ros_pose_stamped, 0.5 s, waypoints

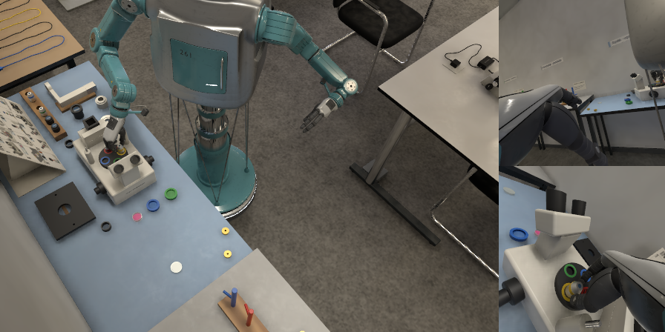R 352 -247 121, 0 2 -100, 95 -30 -1, 10, tips 13 28 124, 15 62 126, 7 45 70. L 45 399 150, 46 -58 -67, -83 -1 -55, 96, tips 15 12 123, 21 -106 124, 4 -106 125. Base. Camera 1150 403 1471, -54 -10 -84, -27 96 6
right_pose: {position: {x: 0.3520, y: -0.2469, z: 0.1208}, orientation: {x: -0.806, y: -0.592, z: -0.005, w: 0.008}}
right_gripper: {position: 0.0100}
right_thumb: {thumb_x: 0.0128, thumb_y: 0.0283, thumb_z: 0.1244}
right_index: {index_x: 0.0153, index_y: 0.0619, index_z: 0.1256}
right_middle: {middle_x: 0.0066, middle_y: 0.0448, middle_z: 0.0699}
left_pose: {position: {x: 0.0451, y: 0.3990, z: 0.1504}, orientation: {x: 0.586, y: -0.703, z: 0.403, w: 0.011}}
left_gripper: {position: 0.0960}
left_thumb: {thumb_x: 0.0152, thumb_y: 0.0120, thumb_z: 0.1231}
left_index: {index_x: 0.0212, index_y: -0.1057, index_z: 0.1242}
left_middle: {middle_x: 0.0041, middle_y: -0.1062, middle_z: 0.1253}
base: {forward: 0.0000, left: 0.0000, turn_left: 0.000}

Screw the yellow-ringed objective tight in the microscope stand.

right_pose: {position: {x: 0.3524, y: -0.2443, z: 0.1219}, orientation: {x: -0.806, y: -0.592, z: -0.007, w: 0.009}}
right_gripper: {position: 0.0077}
right_thumb: {thumb_x: -0.0013, thumb_y: 0.0317, thumb_z: 0.1246}
right_index: {index_x: 0.0310, index_y: 0.0593, index_z: 0.1255}
right_middle: {middle_x: 0.0066, middle_y: 0.0447, middle_z: 0.0695}
left_pose: {position: {x: 0.0452, y: 0.3994, z: 0.1501}, orientation: {x: 0.589, y: -0.703, z: 0.397, w: 0.011}}
base: {forward: -0.0002, left: 0.0000, turn_left: 0.000}
